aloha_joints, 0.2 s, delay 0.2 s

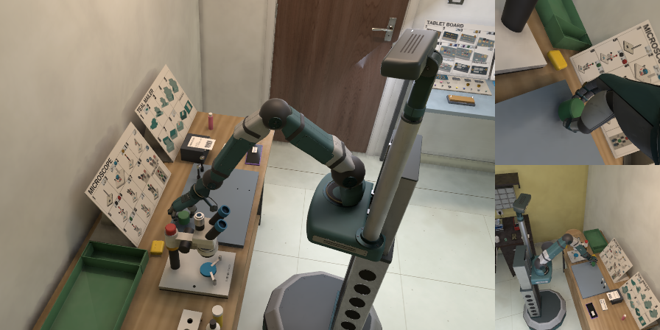R joints -17 45 107 -11 -20, 617 169 56, 11 -18 -98, 85 53 0, 39, tips 15 20 124, 24 73 125, 6 73 125. Torso joints 660. Base. Camera 42 1157 1321, 23 -71 -66, -94 -34 4
[-0.289, 0.780, 1.873, -0.184, -0.341, 0.40, 0.015, 0.020, 0.124, 0.024, 0.073, 0.125, 0.006, 0.073, 0.125, 0.660, 0.000, 0.000, 0.000]

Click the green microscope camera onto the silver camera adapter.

[-0.290, 0.732, 1.883, -0.148, -0.340, 0.25, 0.017, 0.045, 0.117, 0.022, 0.059, 0.122, 0.006, 0.060, 0.121, 0.660, 0.000, 0.000, -0.001]
